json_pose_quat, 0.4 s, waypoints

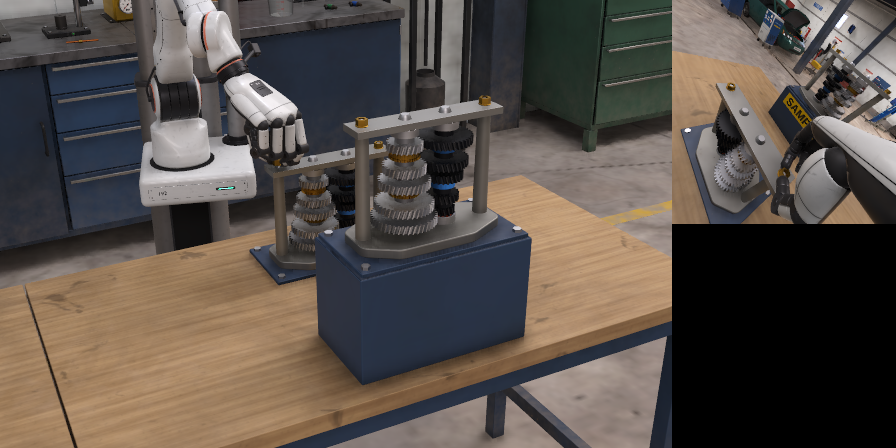R 648 208 1023, 0 1 -100, 70 72 0, 3, tips 23 48 155, 27 81 157, 9 63 101, -14 58 91, -30 57 82. Base. Camera 2315 79 1676, -90 13 -43, 16 99 -2
{"arm": {"position": [0.648, 0.208, 1.023], "rotation": [0.003, -0.375, -0.927, -0.003], "gripper": 0.003, "thumb": [0.023, 0.048, 0.155], "index": [0.027, 0.081, 0.157], "middle": [0.009, 0.063, 0.101], "ring": [-0.014, 0.058, 0.091], "little": [-0.030, 0.057, 0.082]}, "base": [0.000, 0.000, 0.000]}

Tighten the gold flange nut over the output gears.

{"arm": {"position": [0.648, 0.208, 1.024], "rotation": [0.002, -0.375, -0.927, -0.002], "gripper": 0.011, "thumb": [0.025, 0.043, 0.155], "index": [0.026, 0.087, 0.157], "little": [-0.030, 0.057, 0.081]}}
